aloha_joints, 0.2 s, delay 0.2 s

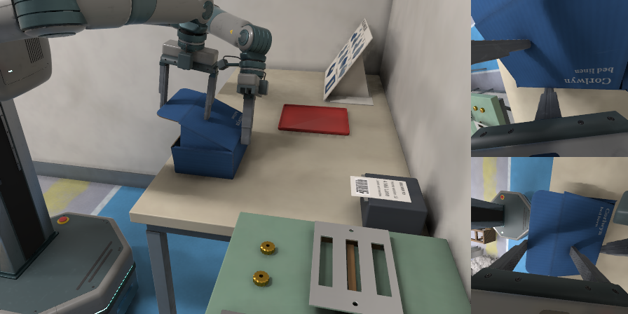R joints 103 15 -103 87 -68 84 -21, 593 -20 922, -17 0 -99, 99 -1 -17, 109. L joints 87 13 -93 59 -73 69 41, 756 -19 846, -1 -42 -91, 1 91 -42, 0. Torso joints 622. Base. Camera 923 -908 1313, -19 85 -50, 98 21 -1
[1.514, 0.228, -1.616, 1.022, -1.267, 1.196, 0.715, 0.00, 1.798, 0.267, -1.802, 1.519, -1.188, 1.471, -0.370, 0.85, 0.622, 0.000, 0.000, 0.000]

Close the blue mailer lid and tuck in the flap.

[1.514, 0.227, -1.616, 1.020, -1.267, 1.196, 0.713, 0.01, 1.803, 0.268, -1.805, 1.522, -1.212, 1.458, -0.368, 0.85, 0.622, 0.000, 0.000, 0.000]
